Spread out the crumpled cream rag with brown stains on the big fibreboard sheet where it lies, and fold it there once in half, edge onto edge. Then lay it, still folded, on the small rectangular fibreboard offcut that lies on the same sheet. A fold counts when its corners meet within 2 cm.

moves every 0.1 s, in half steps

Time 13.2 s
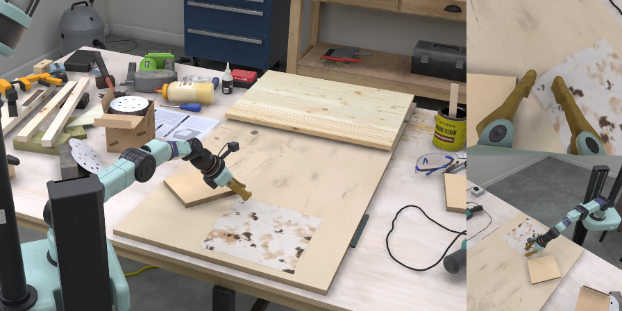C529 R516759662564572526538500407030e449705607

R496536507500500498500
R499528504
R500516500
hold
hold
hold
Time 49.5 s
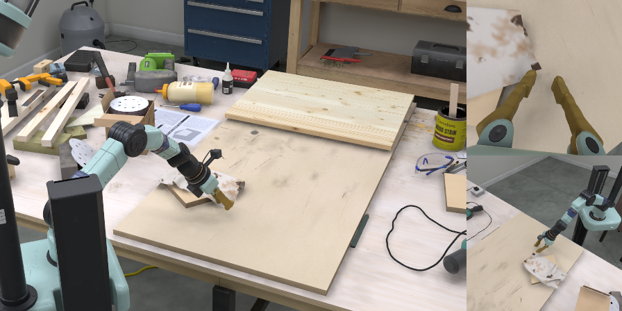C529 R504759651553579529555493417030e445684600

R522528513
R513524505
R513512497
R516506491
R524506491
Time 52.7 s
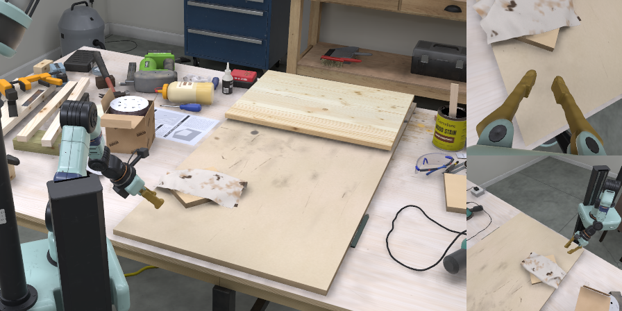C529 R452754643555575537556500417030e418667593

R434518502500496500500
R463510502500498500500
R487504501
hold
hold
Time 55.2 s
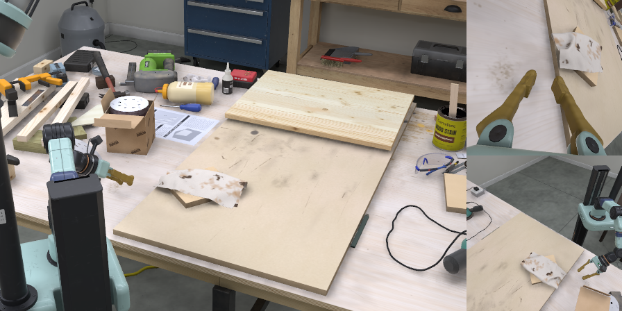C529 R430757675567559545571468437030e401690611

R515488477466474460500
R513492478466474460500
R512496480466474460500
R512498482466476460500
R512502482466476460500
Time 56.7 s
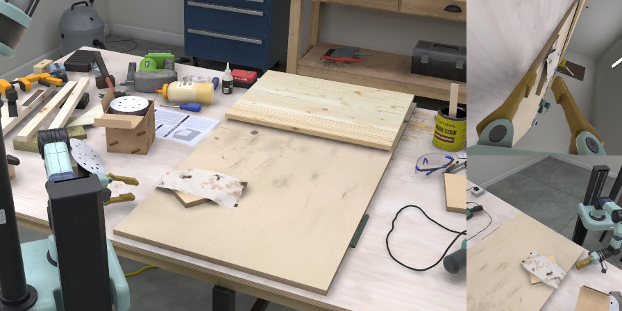C529 R437758664579531554525405518030e398694612

R499452494
R497436485503502505500
R495432476506506511500
R493444474511512525500
R493458474517516536500
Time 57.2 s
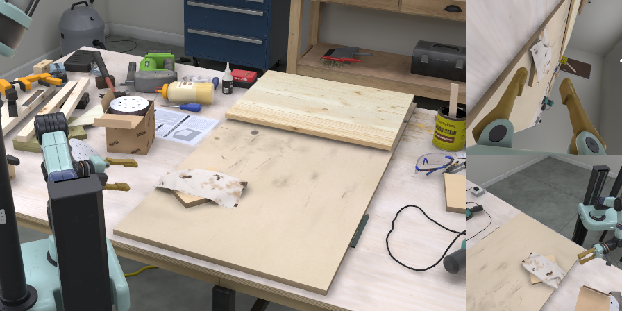C529 R436744661578535553532406514060e400679603

R494466472520518541500
R492466470521520543500
R493466468521520545500
R493466466519518543500
R492470470517516536500
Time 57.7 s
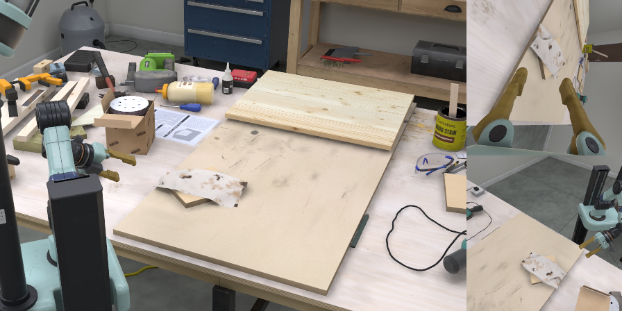C529 R433734652566556549569428489060e407665588

R492478478512514529500
R496488489506510518500
hold
hold
hold
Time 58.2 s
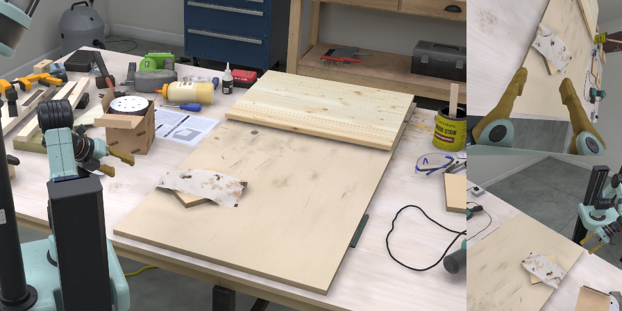C529 R432731649561562549577440480060e409662583

hold
hold
hold
hold
hold
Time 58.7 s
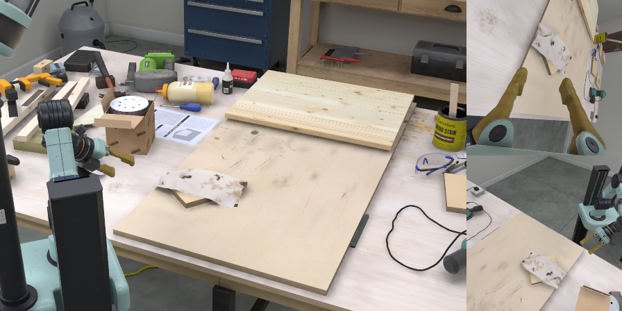C529 R432731649562562548577440480060e409662583

hold
hold
hold
hold
hold
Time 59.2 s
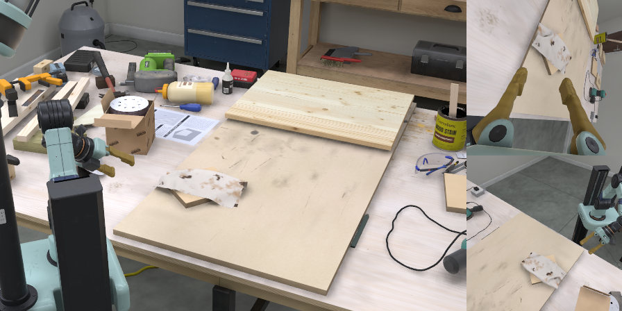C529 R432731649562562548577440480060e409662583

done
